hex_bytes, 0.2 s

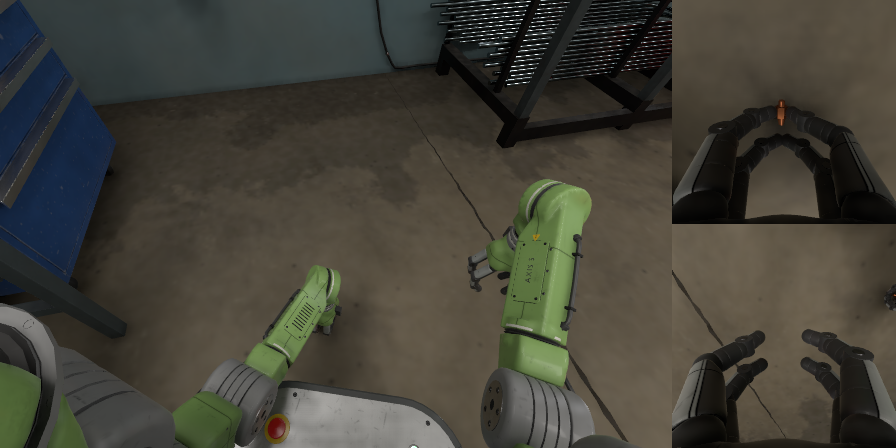R 345 623 323, 0 100 0, -99 0 13, 40, tips 18 -28 147, 18 28 147, -18 28 146, -18 -28 146. L -32 916 338, 0 100 0, 31 0 95, 9, tips 18 9 146, 18 -16 147, -18 -7 146, -18 4 146. Base. Head 8 52. Camera 944, 0 79 61, 100 0 0

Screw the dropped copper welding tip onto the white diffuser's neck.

7FB7FE7D7800800800AE78008008008008008008008008008008008007FC7F57D5800800800FFF800800800800800800800800800800800800800800800800800
